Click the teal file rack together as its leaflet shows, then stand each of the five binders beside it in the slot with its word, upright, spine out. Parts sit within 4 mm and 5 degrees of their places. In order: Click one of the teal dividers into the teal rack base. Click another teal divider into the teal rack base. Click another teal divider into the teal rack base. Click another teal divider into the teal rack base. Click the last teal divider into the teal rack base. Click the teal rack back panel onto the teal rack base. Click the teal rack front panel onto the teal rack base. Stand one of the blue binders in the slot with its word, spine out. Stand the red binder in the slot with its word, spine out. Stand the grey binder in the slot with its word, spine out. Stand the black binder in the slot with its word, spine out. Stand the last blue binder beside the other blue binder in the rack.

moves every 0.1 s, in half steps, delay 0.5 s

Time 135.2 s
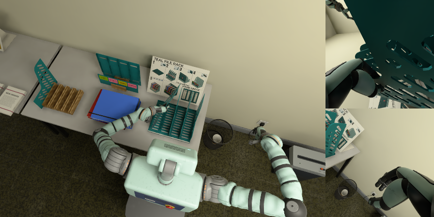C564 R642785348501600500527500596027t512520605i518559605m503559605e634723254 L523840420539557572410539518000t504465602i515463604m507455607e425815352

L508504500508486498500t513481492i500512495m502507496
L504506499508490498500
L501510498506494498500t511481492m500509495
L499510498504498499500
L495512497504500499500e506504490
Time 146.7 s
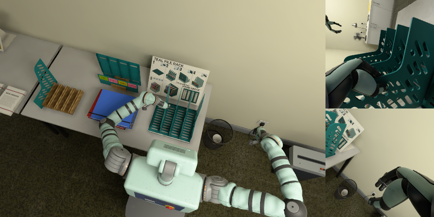C564 R642785348501600500527500596027t512520605i518559605m503559605e635723254 L523837419530584546411507545000t512468604i517457604m503459605e433804367

L496516501
L496510501
L496504501
L498496501
L498488501
L498482501
L498478499
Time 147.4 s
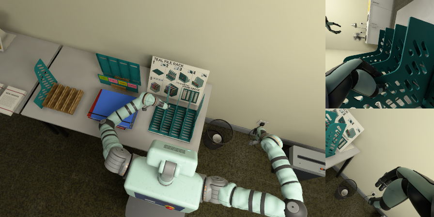C564 R642785348500600500527500596027t512520605i518559605m503559605e635724254 L522837419530583546411507545000t510467603i517456605m503458605e433805366

L498480499498500501500
L498488501497502503500
L501496502495502504500
L501498502495502504500
L501498502495502504500
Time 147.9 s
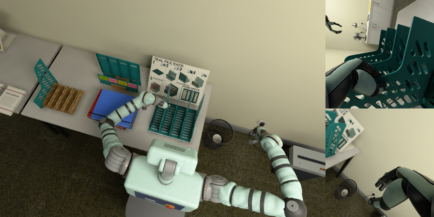C564 R642785348501600500527500596027t512520605i518559605m503559605e634723254 L522835419529584545411507545000t512467603i518456605m503458606e432803367

L500496500495502504500
L498496501495502504500t501484494i499510495m501508496
L498498501497502503500
L498498501499502502500
hold
